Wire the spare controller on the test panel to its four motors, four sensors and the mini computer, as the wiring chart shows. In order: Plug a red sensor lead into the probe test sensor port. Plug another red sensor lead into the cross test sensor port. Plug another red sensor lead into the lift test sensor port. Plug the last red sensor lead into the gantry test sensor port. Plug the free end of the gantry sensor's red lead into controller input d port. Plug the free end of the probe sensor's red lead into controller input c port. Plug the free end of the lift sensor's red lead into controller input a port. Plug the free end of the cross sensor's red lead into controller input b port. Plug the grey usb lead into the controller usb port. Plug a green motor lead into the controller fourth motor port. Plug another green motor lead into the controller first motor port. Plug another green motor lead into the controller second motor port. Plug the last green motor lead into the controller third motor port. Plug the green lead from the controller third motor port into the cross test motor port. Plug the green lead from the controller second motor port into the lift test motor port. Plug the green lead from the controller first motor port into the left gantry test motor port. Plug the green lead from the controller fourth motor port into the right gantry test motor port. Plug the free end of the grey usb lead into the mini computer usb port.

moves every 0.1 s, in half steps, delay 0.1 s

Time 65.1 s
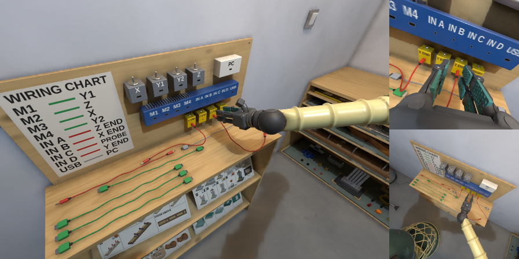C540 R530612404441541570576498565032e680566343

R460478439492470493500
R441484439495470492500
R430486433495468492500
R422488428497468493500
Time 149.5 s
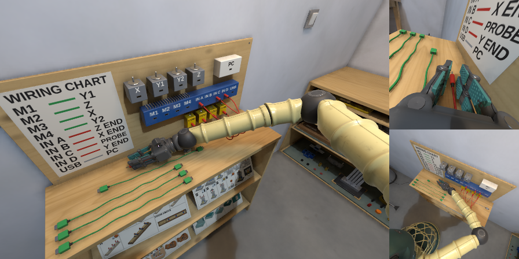C540 R437643364409530473471500596021e603585376

R499498502501488503500e494510499
R499500502499486502500e491510499
R499502502500488500500e488504500
R497500501500492500500e493502500
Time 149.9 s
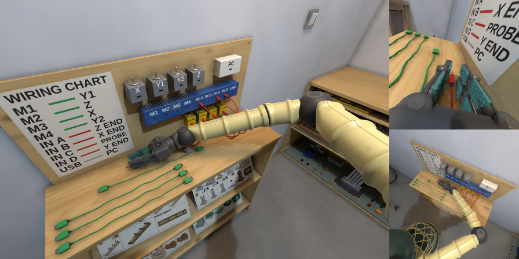C540 R437643365411529465463499593021e602587376

hold
hold
hold
R500500500500500500479
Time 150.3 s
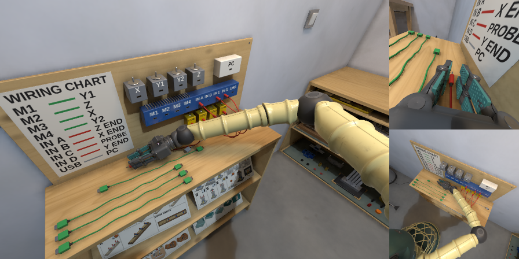C540 R437643365411529464462499592021e601587376

hold
hold
hold
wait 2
R503482495501508498500
